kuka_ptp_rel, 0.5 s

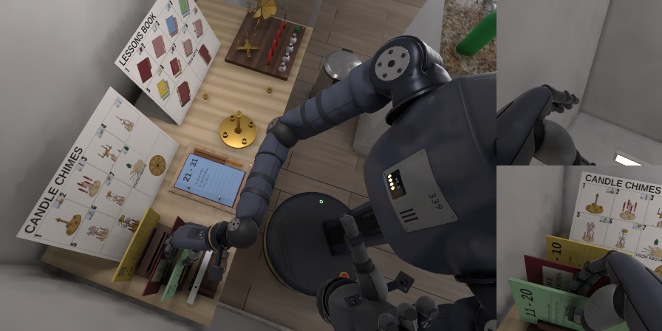R joints 32 10 -56 94 -15 -78 101, 592 3 133, 40 33 -85, 80 -57 15, 19, tips 15 30 125, 24 64 125, 6 64 125, -10 40 66, -21 39 60. L joints 8 7 -24 140 14 25 51, 319 82 620, 16 -70 70, -3 -71 -70, 96, tips 15 12 123, 21 -106 124, 4 -106 125, -13 -107 122, -28 -104 102. Torso joints 792. Camera 462 65 898, -12 -35 -93, -98 20 6

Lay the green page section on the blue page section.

R: PTP_REL {A1 -0.09, A2 -0.06, A3 -0.05, A4 -0.06, A5 -0.13, A6 0.05, A7 0.08}
R: GRIP(0.7)
R: SET_thumb({thumb_x 0.1, thumb_y 5.8, thumb_z 0.1})
R: SET_index({index_x 0.1, index_y -6.5, index_z 0.1})
R: SET_middle({middle_x 0.0, middle_y -6.9, middle_z 0.1})
